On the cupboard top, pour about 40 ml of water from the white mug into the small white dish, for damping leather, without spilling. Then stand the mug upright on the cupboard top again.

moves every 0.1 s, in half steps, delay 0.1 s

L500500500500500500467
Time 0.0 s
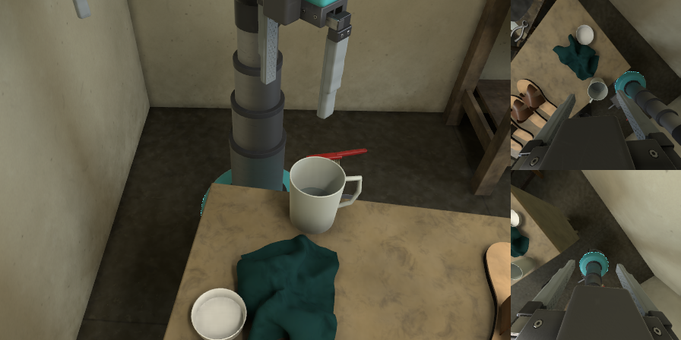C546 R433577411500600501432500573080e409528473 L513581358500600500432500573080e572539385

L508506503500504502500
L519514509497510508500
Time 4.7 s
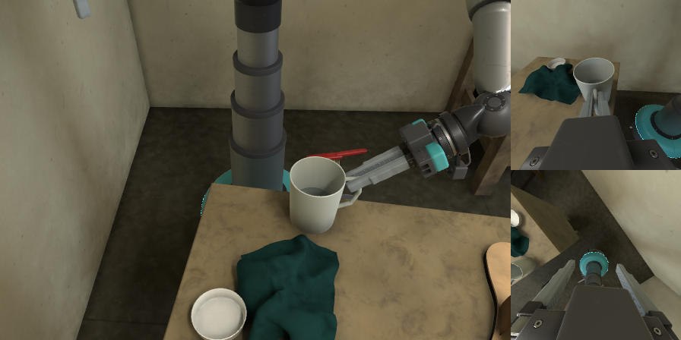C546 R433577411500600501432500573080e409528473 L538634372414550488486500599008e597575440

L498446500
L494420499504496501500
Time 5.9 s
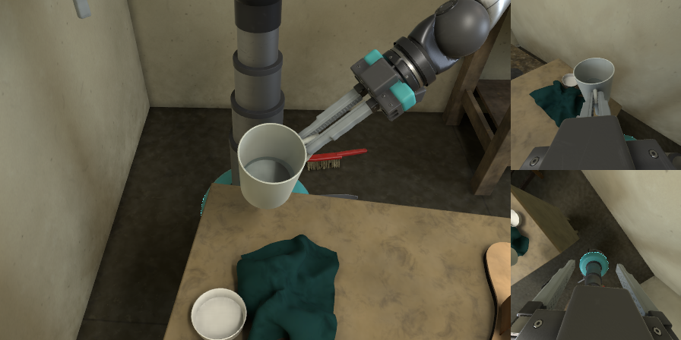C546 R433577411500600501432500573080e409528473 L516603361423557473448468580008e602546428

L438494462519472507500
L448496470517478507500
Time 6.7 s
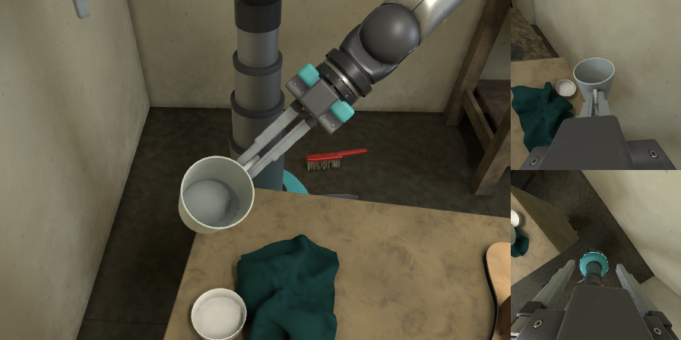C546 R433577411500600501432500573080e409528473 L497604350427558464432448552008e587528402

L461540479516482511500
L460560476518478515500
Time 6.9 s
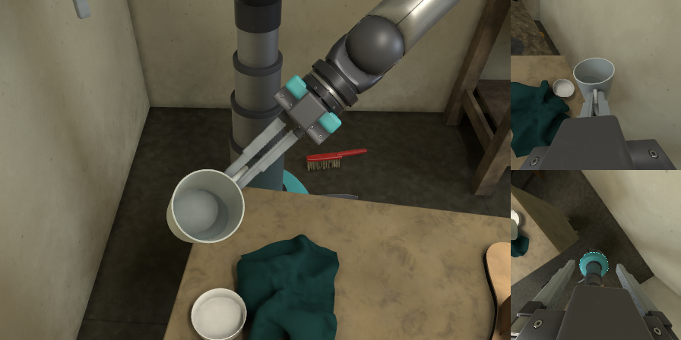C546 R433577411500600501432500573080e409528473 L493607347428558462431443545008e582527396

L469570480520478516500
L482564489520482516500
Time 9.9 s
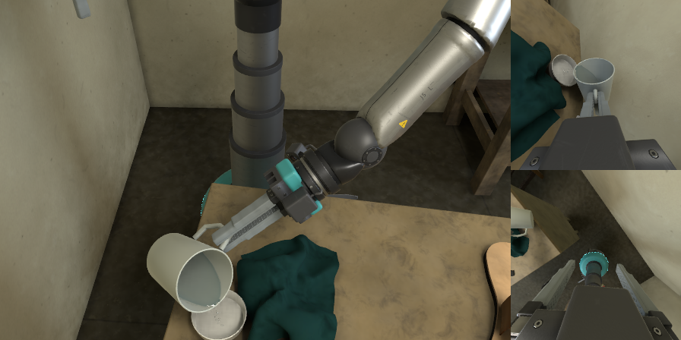C546 R433577411500600501432500573080e409529473 L488632342419548468447415506008e576553388

L500498498502500502500
hold
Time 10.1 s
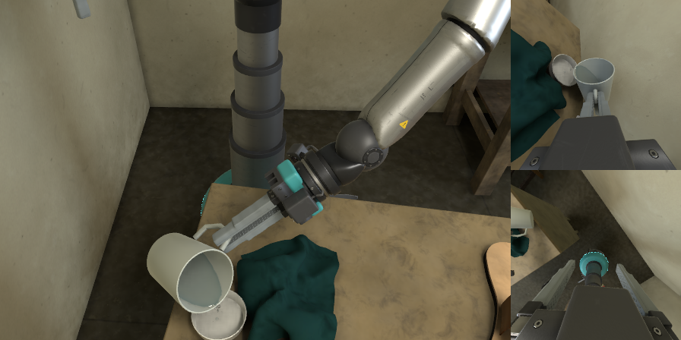C546 R433577411500600501432500573080e409529473 L489632342418548468448415506008e576554388

hold
L500500500502500502500
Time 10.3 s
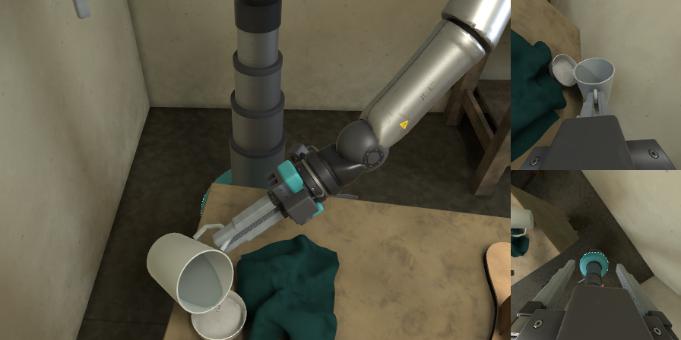C546 R433577411500600501432500573080e409529473 L489631342418548468448415505008e576554388

hold
hold
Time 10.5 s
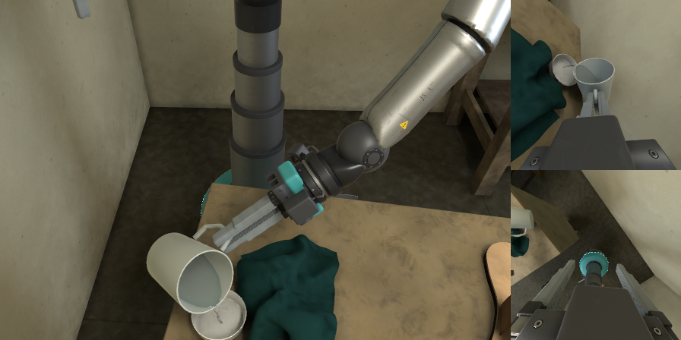C546 R433577411500600501432500573080e409529473 L489632342418548469448414505008e576554388

L502498498500500502500
L502498498501500504500
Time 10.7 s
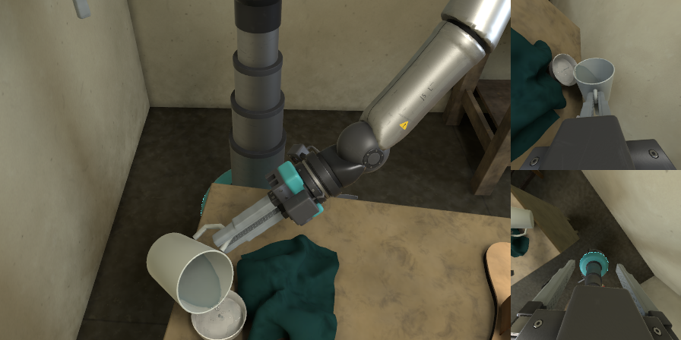C546 R433577411500600501432500573080e409529473 L489632342418548469449414505008e575554388

hold
L500500500
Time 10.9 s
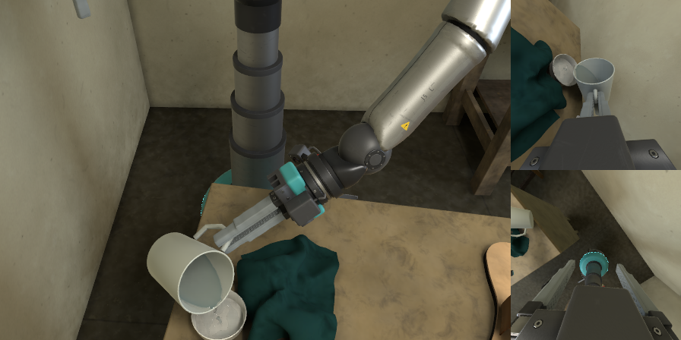C546 R433577411500600501432500573080e409529473 L489632341417547469450414504008e575554388

hold
L500500500502500502500
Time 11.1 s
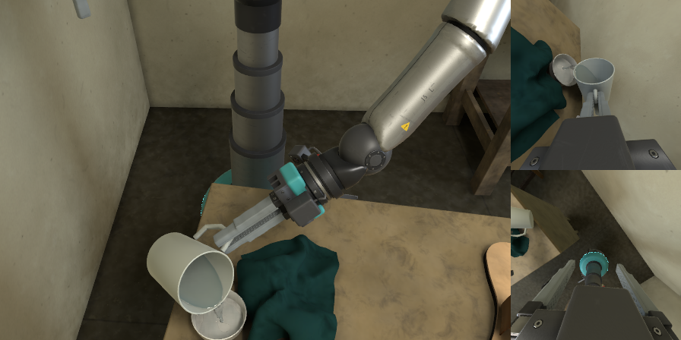C546 R433577411500600501432500573080e409529473 L489632341417547469450414504008e575554388

hold
hold
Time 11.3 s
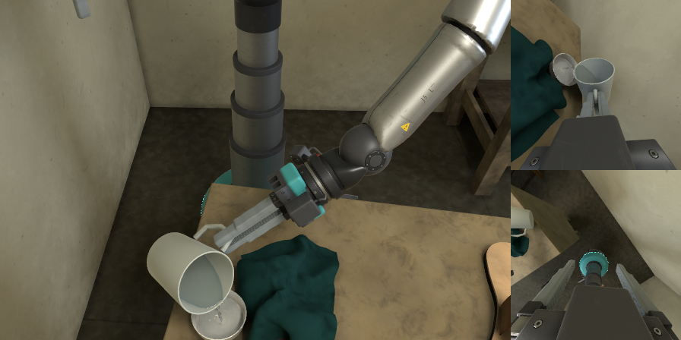C546 R433577411500600501432500573080e409529473 L489632341417547470450413503008e575554388

hold
L500500500502500502500
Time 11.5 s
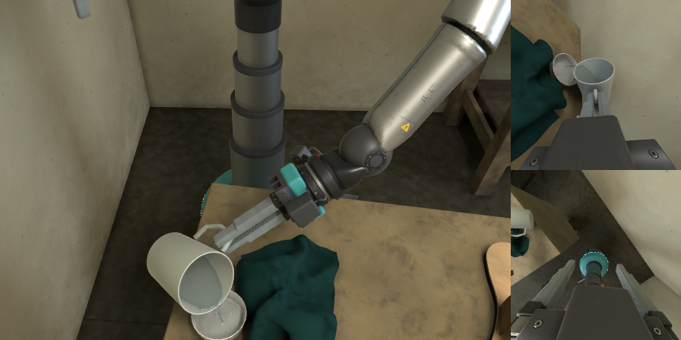C546 R433577411500600501432500573080e409529473 L489632341417547470450413503008e575554388

hold
hold
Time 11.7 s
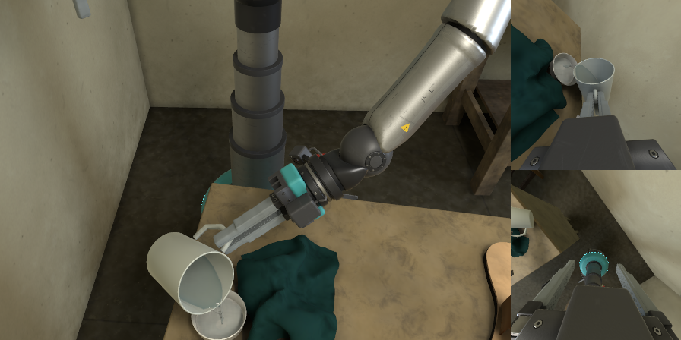C546 R433577411500600501432500573080e409529473 L489632341417546470451413503008e575554388

hold
hold
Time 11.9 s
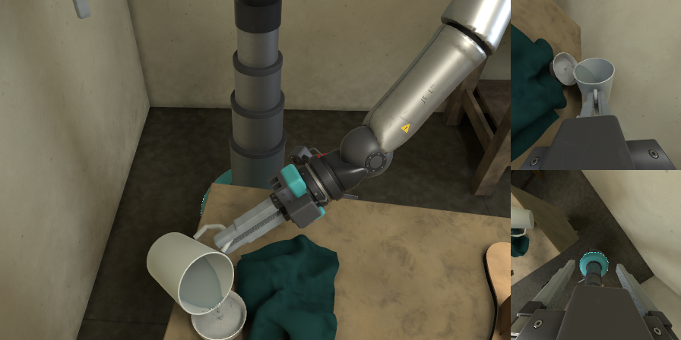C546 R433577411500600501432500573080e409529473 L489632341417546470451413503008e575555388

hold
hold
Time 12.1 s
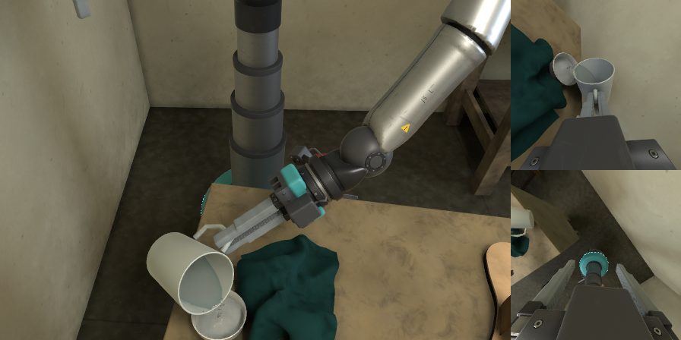C546 R433577411500600501432500573080e409529473 L489632341417546470451413503008e575555388

hold
L502498498502500502500
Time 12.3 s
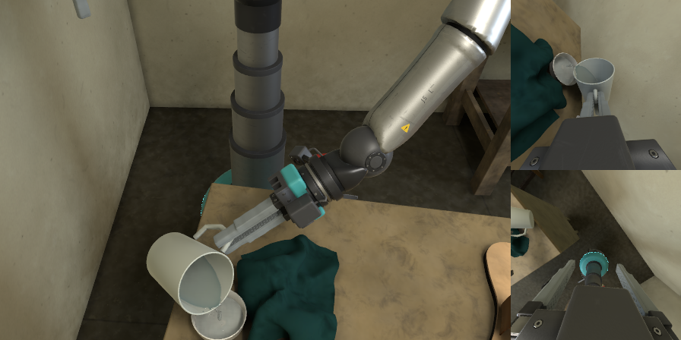C546 R433577411500600501432500573080e409529473 L489632341417546470451413503008e575555388

hold
L502500498501500504500
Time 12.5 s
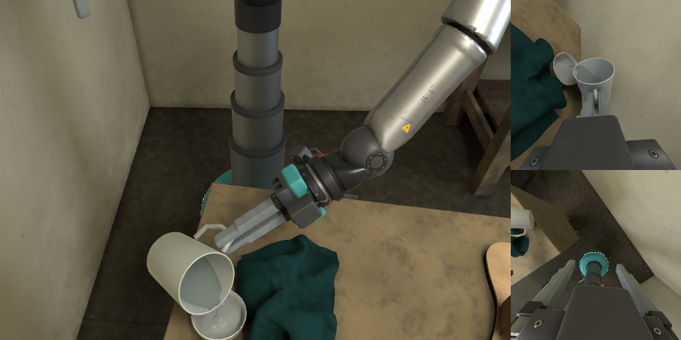C546 R433577411500600501432500573080e409529473 L489632341416546470451413502008e575555388

hold
L500500500502500502500
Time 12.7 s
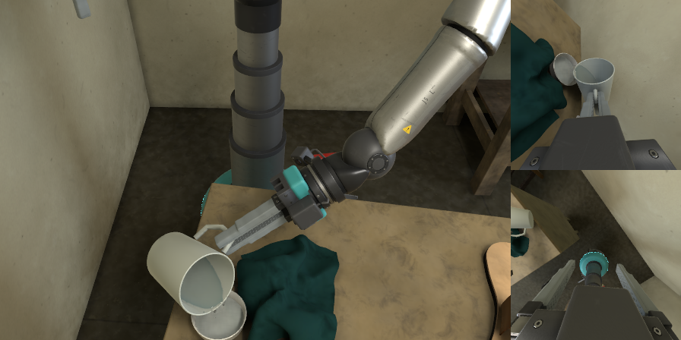C546 R433577411500600501432500573080e409529473 L489632341416545471452412501008e575555388

hold
hold
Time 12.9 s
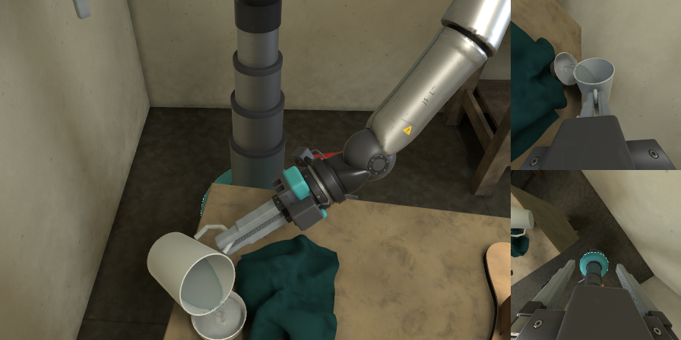C546 R433577411500600501432500573080e409529473 L489632341416545471453412501008e575555388

L498496502494500497500
L495496503490500490500
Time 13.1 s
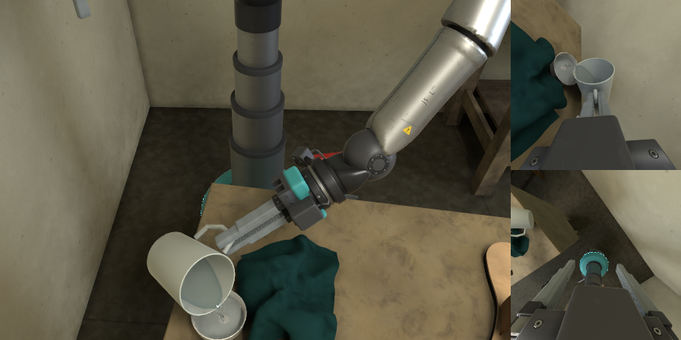C546 R433577411500600501432500573080e409529473 L489632341416545471452412501008e575555388

L495494505484500485500
L493492507482500485500
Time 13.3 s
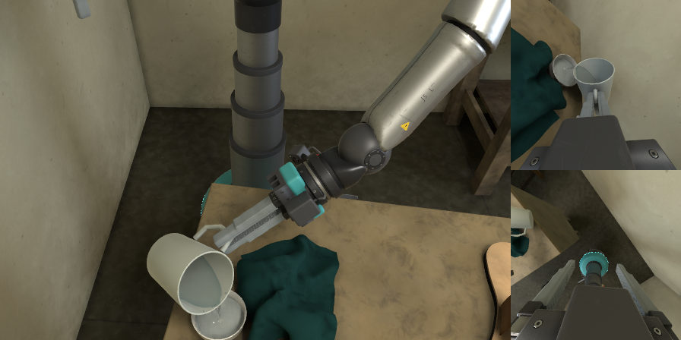C546 R433577411500600501432500573080e409529473 L489631341418548468448415505008e575554388

L492492509482502487500
L494492509484502487500
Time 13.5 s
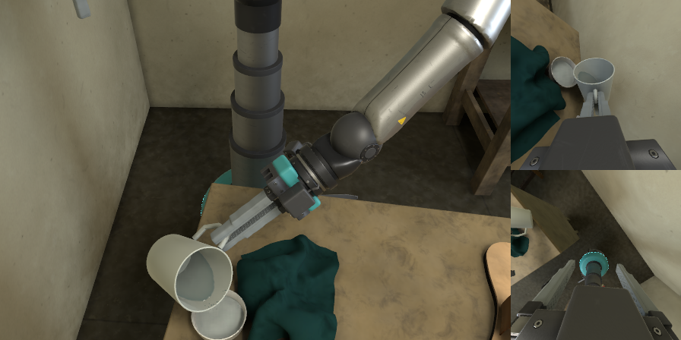C546 R433577411500600501432500573080e409529473 L488631342421550465443419511008e576553388

L495490507484502487500
L495488507484502487500
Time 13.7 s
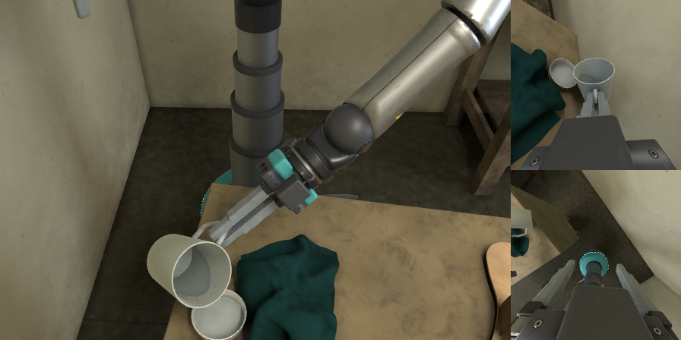C546 R433577411500600501432500573080e409529473 L488630343424552462439422516008e576552388

L499466508480508484500
L504438509477516482500
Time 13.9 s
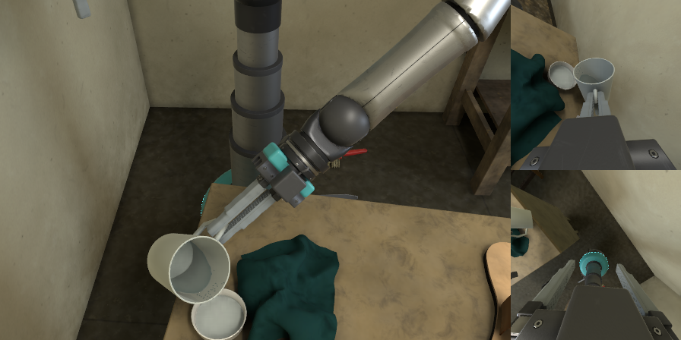C546 R433577411500600501432500573080e409529473 L487628343426554460435427521008e576550388

L514416513477520482500
L525410519479522484500e517408528
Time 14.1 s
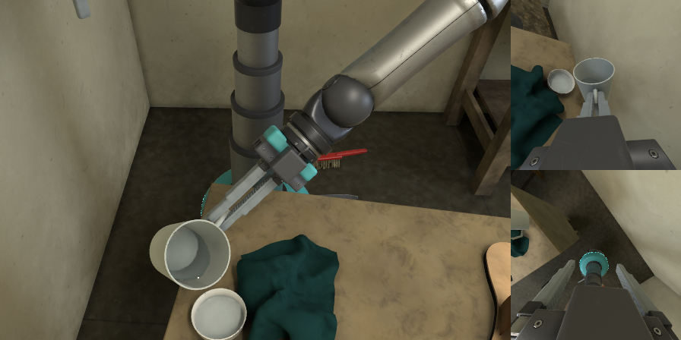C546 R433577411500600501432500573080e409529473 L489620344428556460431435532008e578544389

L533420522480522488500e529426542
L538436525481520491500e541456554
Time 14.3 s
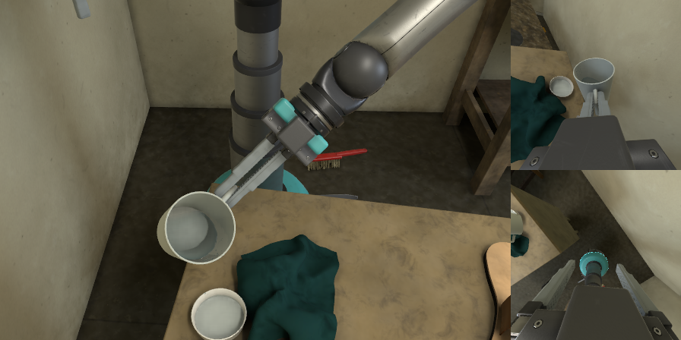C546 R433577411500600501432500573080e409529473 L492611346428557461431442543008e579533392

L540456524483518491500e546488559
L537478521487516492500e545516555
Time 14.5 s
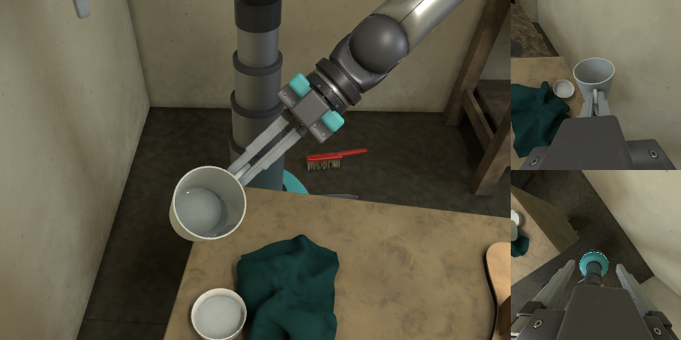C546 R433577411500600501432500573080e409528473 L495605349427557463432446549008e584528397

L533494518489514494500
L529496521489516496500
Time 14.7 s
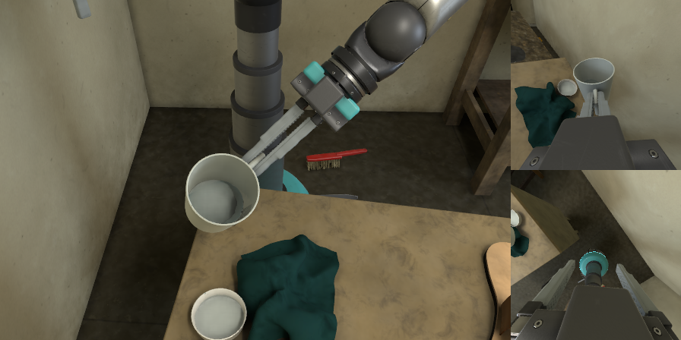C546 R433577411500600501432500573080e409529473 L500603352427559465434452558008e589529404

L540498526485520495500
L554500530483524495500e542548573
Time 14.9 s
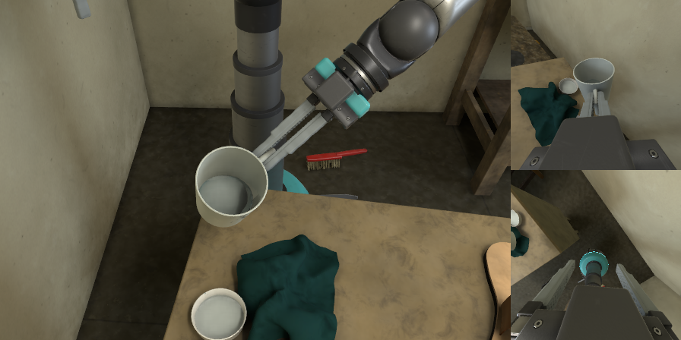C546 R433577411500600501432500573080e409529473 L504603354426558467437456564008e593533409

L559502535480526496500e537546578
L561502535478528496500e529552576
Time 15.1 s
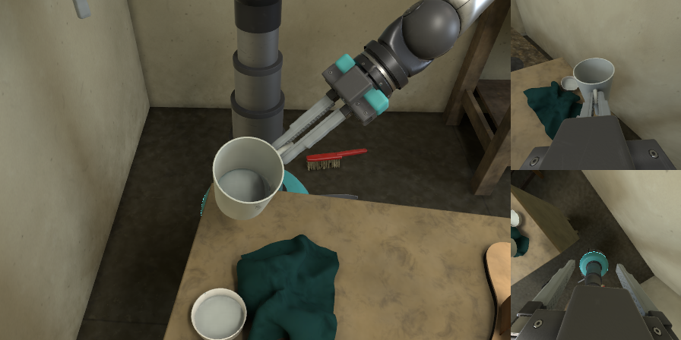C546 R433577411500600501432500573080e409529473 L510603357424558470443462572008e598538417

L561504535478528496500e521554577
L563506536478528496500
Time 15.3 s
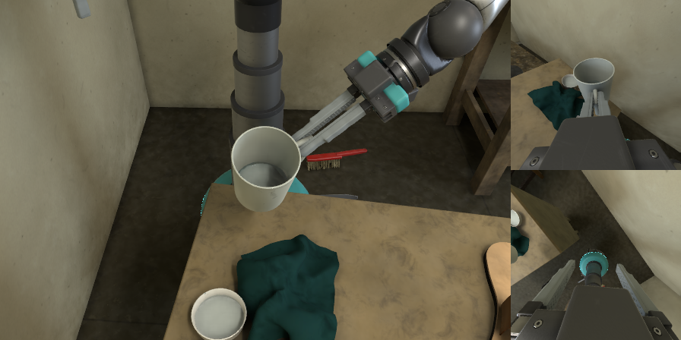C546 R433577411500600501432500573080e409528473 L517603361422557474450469581008e601543425

L559508533478528498500
L557510533478528500500e503534549
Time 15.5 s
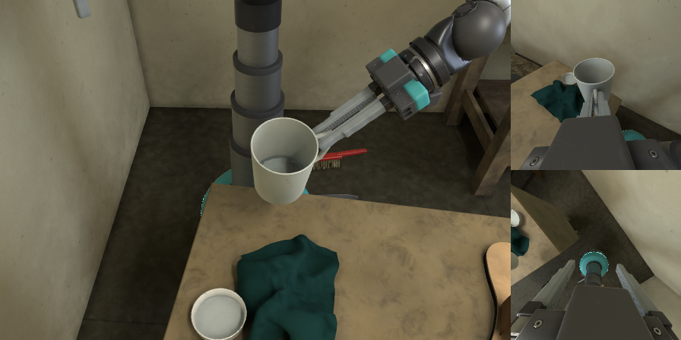C546 R433577411500600501432500573080e409528473 L524604365420556478459476588008e603549433

L554524528478528500500
L551544523475528502500
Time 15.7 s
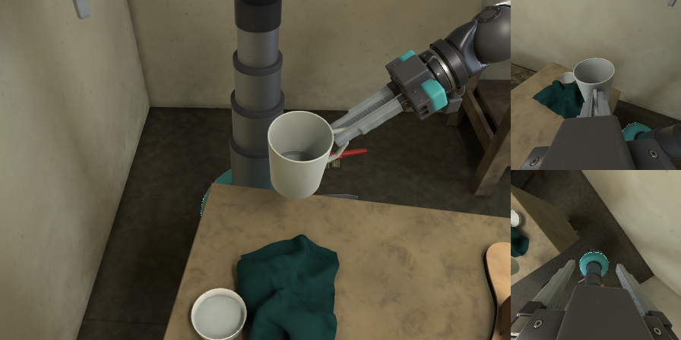C546 R433577411500600501432500573080e409528473 L530605369418554482469484594008e603553439

L540566517477524502500
L530586514481518503500
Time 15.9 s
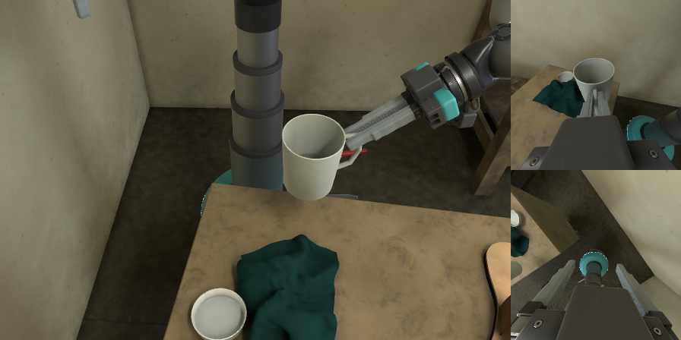C546 R433577411500600501432500573080e409528473 L535611371415551486479493597008e602558441

L517588507487512502500
L508578503
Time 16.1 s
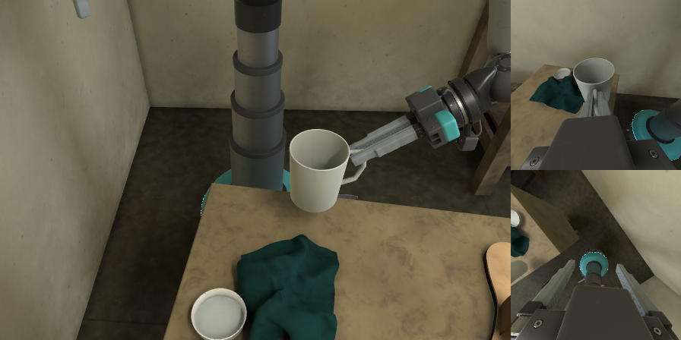C546 R433577411500600501432500573080e409528473 L538621372414550488485498599008e601565442

L502560500498502500500
L500544500
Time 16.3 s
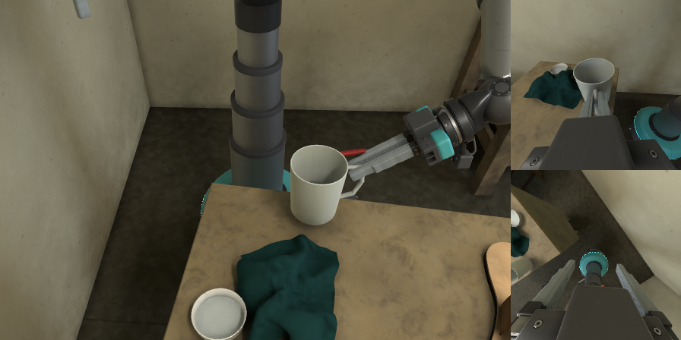C546 R433577411500600501432500573080e409528473 L538629372414549488486500599008e599570440

L500526500
L500512500
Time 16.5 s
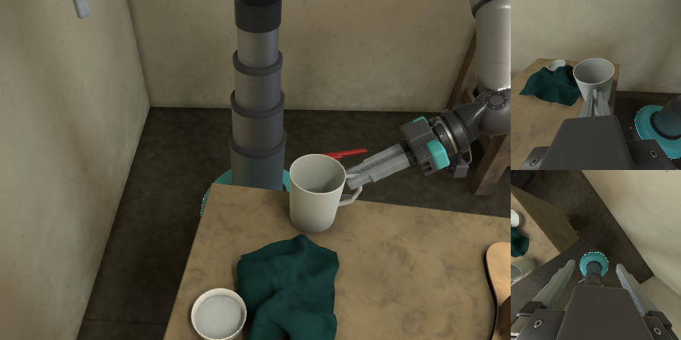C546 R433577411500600501432500573080e409528473 L538633372414549488487500599008e598573439

hold
hold
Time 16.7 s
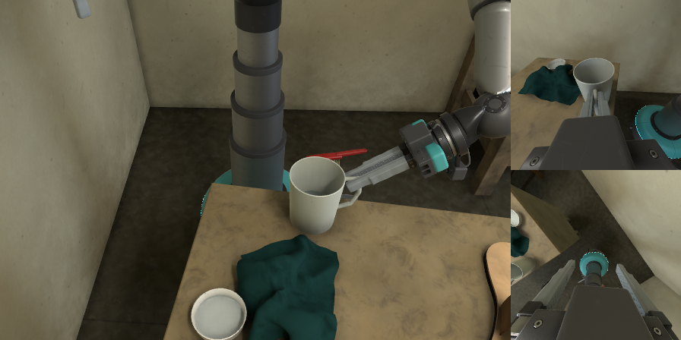C546 R433577411500600501432500573080e409528473 L538634372414549488486500599008e597574439

L500478500
L500450500
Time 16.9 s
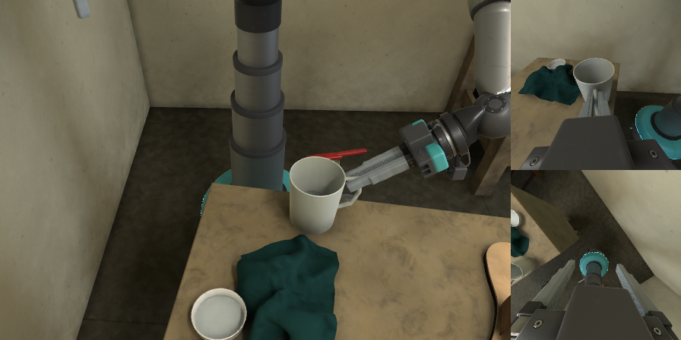C546 R433577411500600501432500573080e409528473 L538634372414549488486500599008e597574439

L496422499502496498500
L492408497508494499500
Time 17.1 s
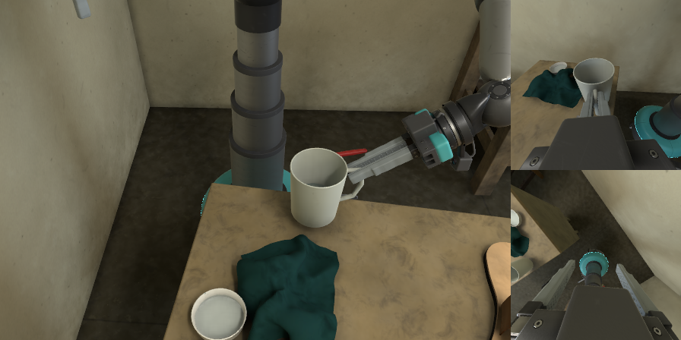C546 R433577411500600501432500573080e409528473 L538627372414550488486500599008e599571440

L481406493514488501500e518434501
L468414486518482499500e515434497
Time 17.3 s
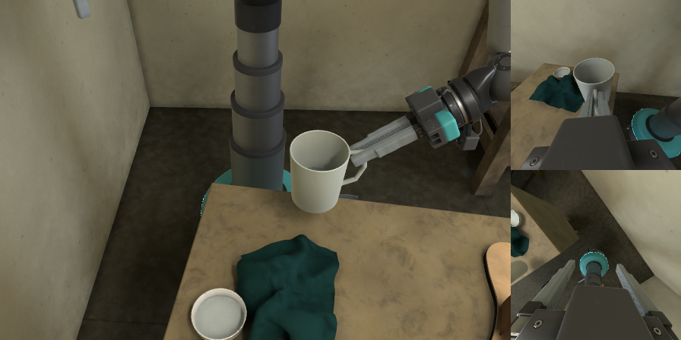C546 R433577411500600501432500573080e409528473 L537617372415552487483496598008e601565442

L457434480522476500500
L452458475524474502500
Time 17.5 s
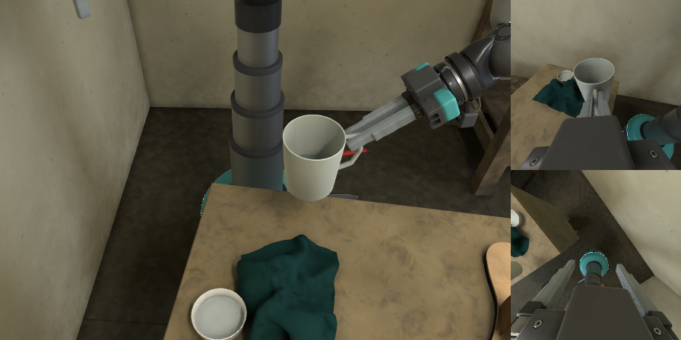C546 R433577411500600501432500573080e409528473 L533608370417554484475489596008e603557441

L448476472524474502500
L445486470522474502500
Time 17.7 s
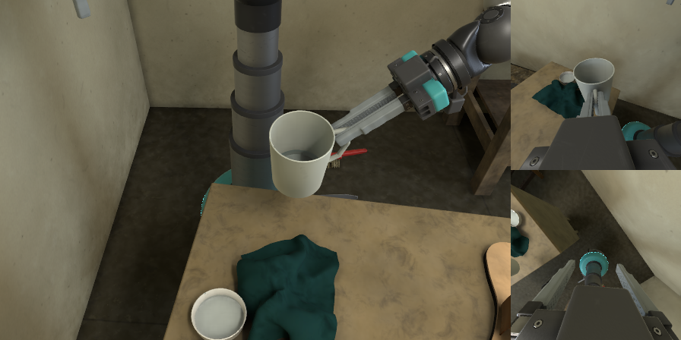C546 R433577411500600501432500573080e409528473 L527604367419555481465480592008e603552438

L443492467522474504500
L441494465522472504500
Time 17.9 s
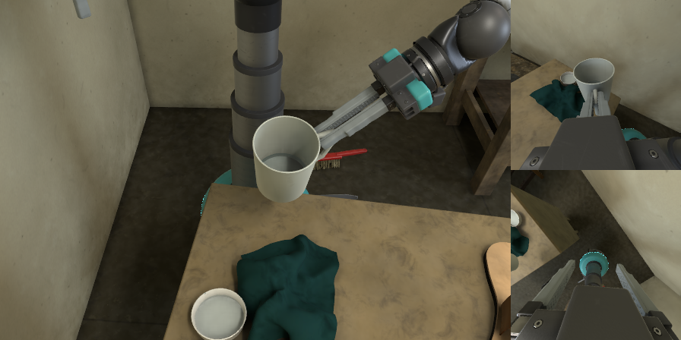C546 R433577411500600501432500573080e409528473 L521603364421557478456472586008e603548433

L441494465521472506500
L439494465521474508500
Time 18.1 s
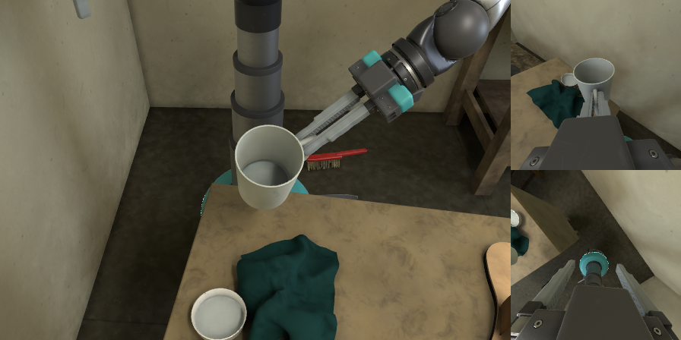C546 R433577411500600501432500573080e409528473 L515603360422558474448465578008e601544426

L441494465521474508500
L441496465521474508500
